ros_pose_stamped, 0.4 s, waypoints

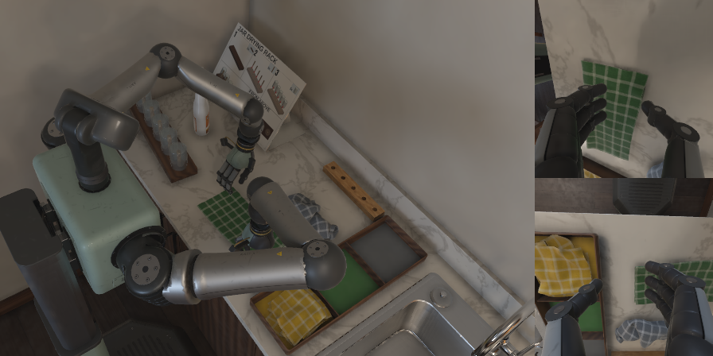R 394 -176 1034, 0 2 -100, -11 99 2, 61, tips 0 -40 145, 23 38 147, 0 39 147, -23 38 147. L 516 124 978, -28 -6 -96, 95 11 -28, 50, tips 0 35 145, 23 -33 147, 0 -33 147, -23 -33 146. Base. Camera -118 -777 2320, 42 49 -76, 81 -58 8
right_pose: {position: {x: 0.3942, y: -0.1763, z: 1.0341}, orientation: {x: 0.053, y: -0.999, z: -0.009, w: 0.001}}
right_gripper: {position: 0.0609}
right_thumb: {thumb_x: 0.0000, thumb_y: -0.0401, thumb_z: 0.1451}
right_index: {index_x: 0.0230, index_y: 0.0385, index_z: 0.1468}
right_middle: {middle_x: 0.0000, middle_y: 0.0385, middle_z: 0.1467}
right_ring: {ring_x: -0.0230, ring_y: 0.0385, ring_z: 0.1469}
left_pose: {position: {x: 0.5163, y: 0.1239, z: 0.9785}, orientation: {x: -0.658, y: -0.739, z: 0.117, w: 0.086}}
left_gripper: {position: 0.0502}
left_thumb: {thumb_x: 0.0000, thumb_y: 0.0351, thumb_z: 0.1449}
left_index: {index_x: 0.0230, index_y: -0.0327, index_z: 0.1468}
left_middle: {middle_x: 0.0000, middle_y: -0.0328, middle_z: 0.1468}
left_ring: {ring_x: -0.0230, ring_y: -0.0326, ring_z: 0.1465}
base: {forward: 0.0000, left: 0.0000, turn_left: 0.000}

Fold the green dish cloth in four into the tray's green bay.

right_pose: {position: {x: 0.3946, y: -0.1733, z: 1.0344}, orientation: {x: 0.053, y: -0.999, z: -0.008, w: 0.001}}
right_gripper: {position: 0.0614}
right_thumb: {thumb_x: 0.0000, thumb_y: -0.0402, thumb_z: 0.1451}
right_index: {index_x: 0.0230, index_y: 0.0388, index_z: 0.1469}
right_middle: {middle_x: 0.0000, middle_y: 0.0389, middle_z: 0.1468}
right_ring: {ring_x: -0.0230, ring_y: 0.0388, ring_z: 0.1469}
left_pose: {position: {x: 0.5166, y: 0.1266, z: 0.9780}, orientation: {x: -0.658, y: -0.739, z: 0.118, w: 0.085}}
left_gripper: {position: 0.0497}
left_thumb: {thumb_x: 0.0000, thumb_y: 0.0347, thumb_z: 0.1449}
left_index: {index_x: 0.0230, index_y: -0.0331, index_z: 0.1468}
left_middle: {middle_x: 0.0000, middle_y: -0.0329, middle_z: 0.1466}
left_ring: {ring_x: -0.0230, ring_y: -0.0333, ring_z: 0.1470}
base: {forward: -0.0033, left: -0.0108, turn_left: -0.057}
